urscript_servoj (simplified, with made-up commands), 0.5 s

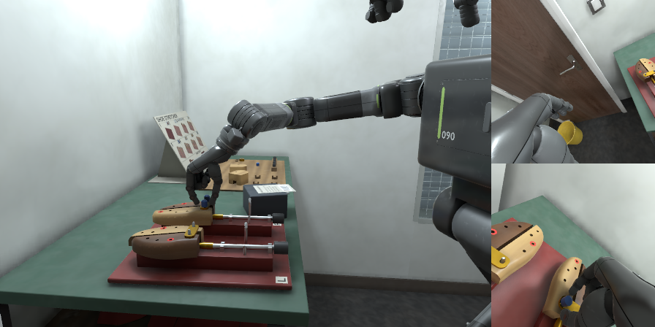R joints 79 39 -81 92 46 -76 68, 590 -196 103, 0 -1 -100, 98 -21 0, 12, tips 14 27 125, 15 65 125, 6 44 67, -10 41 62, -22 40 55. L joints 135 55 -80 116 98 -105 67, 358 224 444, 0 0 -100, -100 -10 0, 96, tips 15 12 123, 21 -106 124, 4 -106 125, -13 -107 122, -28 -104 102. Torso joints 295. Base. Camera 604 560 361, -15 -96 -22, -99 15 0
right: servoj([1.3792, 0.6803, -1.4099, 1.6038, 0.7979, -1.3286, 1.1883])
right: rq_move(222)
right: set_thumb([0.014, 0.027, 0.125])
right: set_index([0.015, 0.065, 0.125])
right: set_middle([0.006, 0.044, 0.067])
right: set_ring([-0.010, 0.041, 0.062])
right: set_little([-0.022, 0.040, 0.055])
left: servoj([2.3581, 0.9660, -1.3958, 2.0299, 1.7165, -1.8288, 1.1620])
left: rq_move(0)
left: set_thumb([0.015, 0.012, 0.123])
left: set_index([0.021, -0.106, 0.124])
left: set_middle([0.004, -0.106, 0.125])
left: set_ring([-0.013, -0.107, 0.122])
left: set_little([-0.028, -0.104, 0.102])
set_torso([0.295])
set_base([0.000, 0.000, 0.0000])

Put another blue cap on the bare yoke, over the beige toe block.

right: servoj([1.3962, 0.6808, -1.4000, 1.6095, 0.8135, -1.3481, 1.1796])
right: rq_move(221)
right: set_index([0.015, 0.066, 0.125])
right: set_middle([0.006, 0.044, 0.071])
right: set_ring([-0.010, 0.040, 0.065])
right: set_little([-0.021, 0.038, 0.058])
